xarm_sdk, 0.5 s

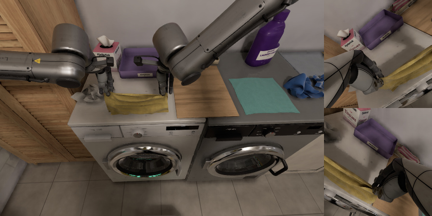R 569 -4 139, -19 0 -98, 98 0 -19, 0, tips 18 48 132, 25 57 134, 7 60 134, -11 55 132. L 568 207 138, -19 0 -98, -98 0 19, 0, tips 18 -47 132, 25 -61 135, 6 -60 134, -11 -56 131. Base. Head 0 49. Camera 134 2 548, 66 0 -76, 0 -100 0
right.set_servo_cartesian([568.9, -4.4, 139.4, -169.0, -0.2, 89.9])
right.set_gripper_position(0)
right.move_thumb(18.3, 48.0, 132.0)
right.move_index(24.9, 57.0, 134.3)
right.move_middle(6.8, 59.6, 134.4)
right.move_ring(-11.0, 55.3, 131.5)
left.set_servo_cartesian([567.6, 207.0, 138.3, 168.9, 0.1, -89.9])
left.set_gripper_position(0)
left.move_thumb(18.2, -47.3, 132.2)
left.move_index(25.4, -60.8, 135.0)
left.move_middle(5.8, -59.7, 134.3)
left.move_ring(-10.9, -56.5, 131.3)
base.move(0.0, 0.0, 0.0)
head.move(0.0, 48.8)

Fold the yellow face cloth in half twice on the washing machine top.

right.set_servo_cartesian([527.7, -5.7, 136.2, -164.1, -0.2, 90.4])
right.move_thumb(19.1, 60.0, 126.8)
right.move_index(23.2, 49.4, 131.0)
right.move_middle(6.5, 54.9, 132.4)
right.move_ring(-11.1, 55.8, 131.5)
left.set_servo_cartesian([525.6, 206.3, 136.2, 163.9, 0.0, -89.8])
left.move_thumb(18.8, -59.7, 126.9)
left.move_index(23.3, -50.9, 131.0)
left.move_middle(5.7, -56.1, 132.6)
left.move_ring(-10.9, -56.9, 131.3)
base.move(0.1, 0.0, 0.0)
